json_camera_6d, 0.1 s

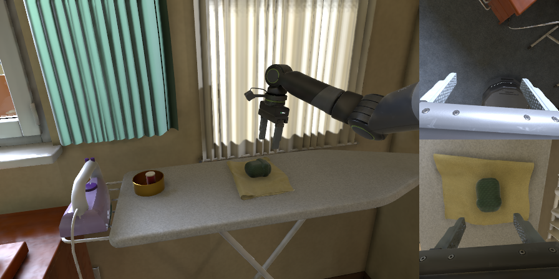R 193 3 911, -8 94 32, -28 -33 90, 82. L -347 339 405, 5 93 36, 57 -32 75, 110. Camera 1342, -5 -93 -36
{"right": {"position": [0.193, 0.003, 0.911], "rotation": [-0.956, 0.013, -0.292, -0.279, -0.331, 0.901], "gripper": 0.082}, "left": {"position": [-0.347, 0.339, 0.405], "rotation": [-0.817, -0.171, 0.550, 0.574, -0.318, 0.754], "gripper": 0.110}}

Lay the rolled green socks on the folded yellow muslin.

{"right": {"position": [0.202, -0.005, 0.911], "rotation": [-0.956, 0.014, -0.292, -0.280, -0.330, 0.901], "gripper": 0.082}, "left": {"position": [-0.347, 0.339, 0.405], "rotation": [-0.817, -0.172, 0.550, 0.574, -0.319, 0.754], "gripper": 0.110}}
